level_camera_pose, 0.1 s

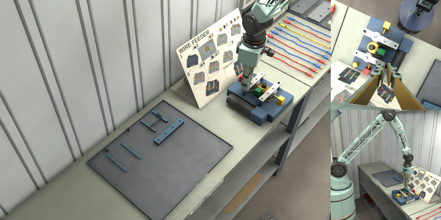R 324 1207 1181, 1 100 0, -46 1 -89, 7. Base. Camera 2099, -2 76 65, 100 3 0
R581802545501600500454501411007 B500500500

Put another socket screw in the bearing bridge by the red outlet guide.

R581802545500600500435500424018
